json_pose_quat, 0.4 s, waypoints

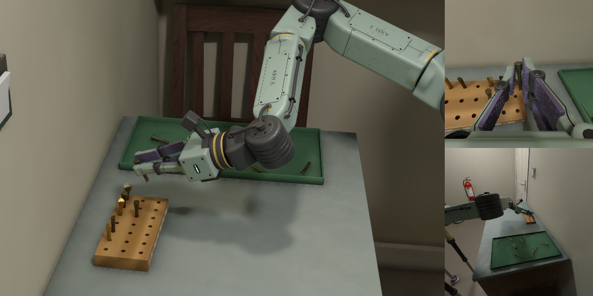R 827 125 106, 89 -23 -39, -20 -97 12, 10. Base. Camera 635 1270 790, 4 -87 -49, -100 -7 4
{"arm": {"position": [0.827, 0.125, 0.106], "rotation": [0.106, 0.832, -0.048, 0.543], "gripper": 0.010}, "base": [0.000, 0.000, 0.000]}

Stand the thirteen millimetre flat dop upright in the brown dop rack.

{"arm": {"position": [0.824, 0.145, 0.089], "rotation": [0.019, 0.764, -0.037, 0.644], "gripper": 0.000}}
